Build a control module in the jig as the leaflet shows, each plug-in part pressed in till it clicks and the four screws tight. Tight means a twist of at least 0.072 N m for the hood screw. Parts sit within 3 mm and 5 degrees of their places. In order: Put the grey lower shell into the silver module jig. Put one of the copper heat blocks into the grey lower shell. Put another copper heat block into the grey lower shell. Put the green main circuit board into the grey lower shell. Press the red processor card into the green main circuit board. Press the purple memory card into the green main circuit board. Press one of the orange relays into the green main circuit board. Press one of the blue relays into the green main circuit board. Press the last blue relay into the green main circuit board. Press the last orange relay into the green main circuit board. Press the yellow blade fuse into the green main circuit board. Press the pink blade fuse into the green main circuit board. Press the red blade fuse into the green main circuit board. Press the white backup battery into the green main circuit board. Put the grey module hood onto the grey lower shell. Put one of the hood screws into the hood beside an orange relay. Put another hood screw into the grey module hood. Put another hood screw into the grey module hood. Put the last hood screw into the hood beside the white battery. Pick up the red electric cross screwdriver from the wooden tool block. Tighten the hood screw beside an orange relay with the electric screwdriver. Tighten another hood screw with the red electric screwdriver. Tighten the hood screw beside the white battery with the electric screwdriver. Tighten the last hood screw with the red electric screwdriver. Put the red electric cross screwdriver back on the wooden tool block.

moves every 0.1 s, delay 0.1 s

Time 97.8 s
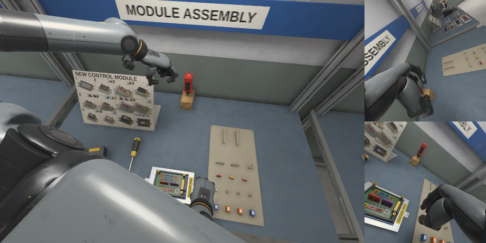C557 R516658277501600507534494594013t517532624i525562625m506561624r487540566e561617178 L482606366499600501407500463016t518476608i526431609m506456575r487460567e399528301 E529556

B466502451
B476502467
B488501485
R501501503 L500502503 B496501503
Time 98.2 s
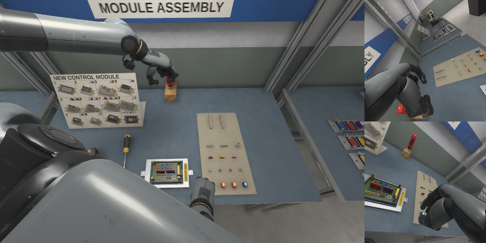C557 R516657277501600507534493594013t517532624i525562625m506561624r487540566e564617182 L483606366499600501407500463016t518476608i526431609m506456575r487460567e399528302 E529556

B497501519
B494501532
R497499499 L497499499 B491501544
L495498495 B488500555
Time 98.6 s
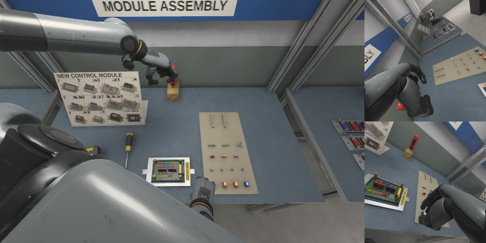C557 R515658277501600506534494594013t517532624i525562625m506561624r487540566e563617181 L482607365499600501407499463016t518476608i526431609m506456575r487460567e397527298 E529556

L496498496 B485500565
B484500571
B484500575
L501500501 B483500576
